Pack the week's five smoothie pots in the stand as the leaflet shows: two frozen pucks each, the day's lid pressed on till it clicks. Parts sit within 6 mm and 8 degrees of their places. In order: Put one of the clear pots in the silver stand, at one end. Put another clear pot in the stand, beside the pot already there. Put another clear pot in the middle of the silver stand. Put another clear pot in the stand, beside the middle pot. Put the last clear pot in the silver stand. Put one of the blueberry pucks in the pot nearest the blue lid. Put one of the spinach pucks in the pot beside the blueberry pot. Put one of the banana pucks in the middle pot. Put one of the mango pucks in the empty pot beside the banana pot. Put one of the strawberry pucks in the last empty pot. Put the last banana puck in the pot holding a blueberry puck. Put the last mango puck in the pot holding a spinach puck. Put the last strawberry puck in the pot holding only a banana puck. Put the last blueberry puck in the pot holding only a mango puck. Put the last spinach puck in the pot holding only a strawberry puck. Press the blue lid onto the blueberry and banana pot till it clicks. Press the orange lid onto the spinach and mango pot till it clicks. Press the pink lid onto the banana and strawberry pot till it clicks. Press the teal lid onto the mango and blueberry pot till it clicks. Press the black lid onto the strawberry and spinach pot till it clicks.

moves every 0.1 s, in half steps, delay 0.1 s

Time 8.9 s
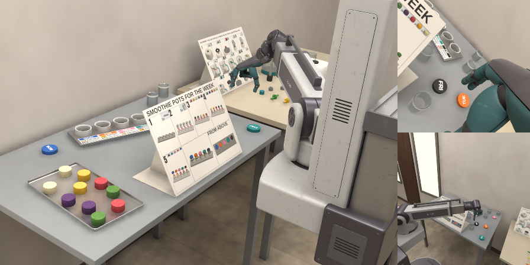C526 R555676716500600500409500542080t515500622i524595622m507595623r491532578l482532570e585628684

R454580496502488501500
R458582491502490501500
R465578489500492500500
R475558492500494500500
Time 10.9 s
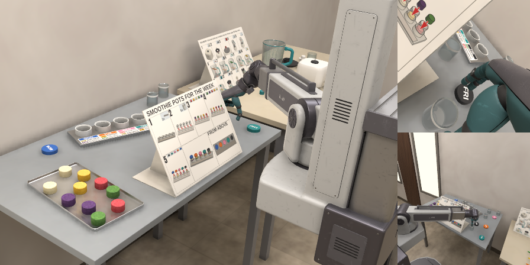C526 R542705713500600500404500528080t515500622i524594622m507595623r491532578l482532570e575653685

R498534499
R498534499
R500534500
R500526500
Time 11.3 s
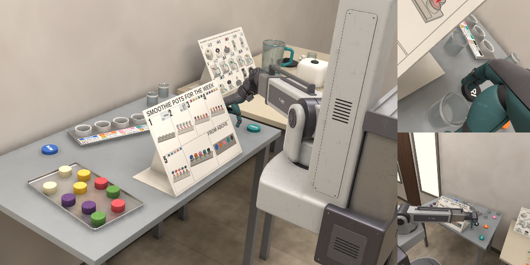C526 R543713713500600500404500527080t515500622i524594622m507595623r491532578l482532570e575659685

R500514500
R497506500
R497502500
hold
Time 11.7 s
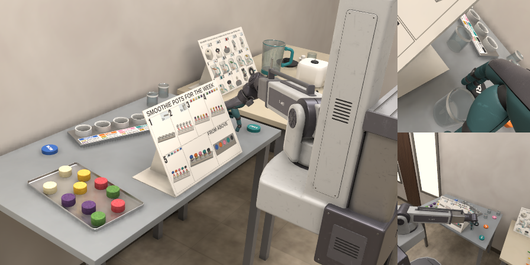C526 R543717713500600500404500527080t515500622i524594622m507595623r491532578l482532570e575662685

hold
Rt500501500i500490501m500498500
Rt500505500i500487501m500495500
Ri500488501
Rt500504500i500491501m500495500
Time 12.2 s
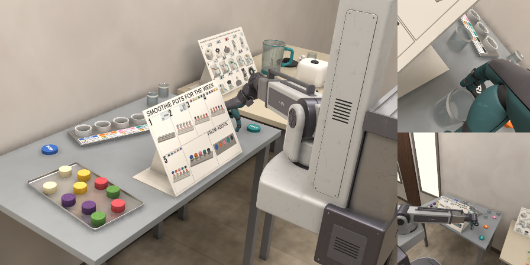C526 R543717713500600500404500527074t515501622i524587622m507593623r491532578l482532570e575662685

Rt500504500i500493500m500495500
Rm500495500
Rt500504500i500497500m500495500
Rt500504500i500495500m500495500
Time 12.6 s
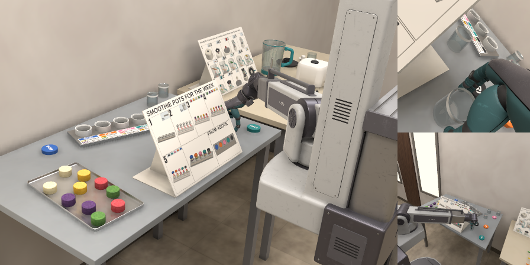C526 R543717713500600500404500527060t515507622i524577623m506587623r491532578l482532570e575662685

Rt500505500m500495500
Rt500505500i500495500m500495500
Rt500501500i499500500m500495500
Rm500495500
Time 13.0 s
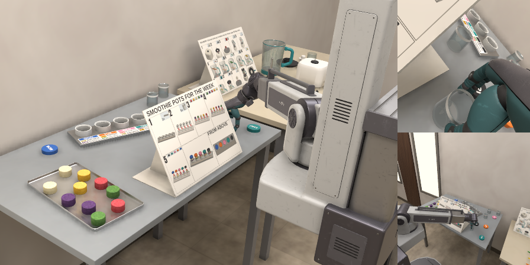C526 R543717713500600500404500527052t515511622i524573623m506581623r491532578l482532570e575662685

Rm500495500
Ri500499500m500495500
Rm500495500
Rm500495500
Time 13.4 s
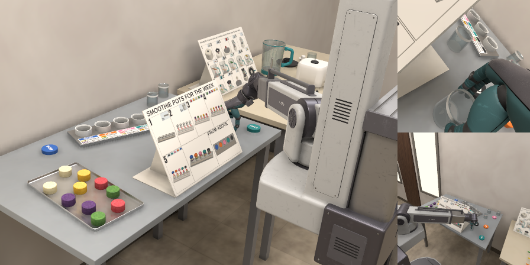C526 R543717713500600500404500527049t515511622i523575623m506575623r491532578l482532570e575662685

Rt500505500i500497500m500499500
Rt500512498i500495499m500497498r500499497l501500498
Rt500517497i500492499m500494498r500499496l502499496
Rt501517497i499491499m500492498
Rt501514498i499490499m499490498r500499496l502500496
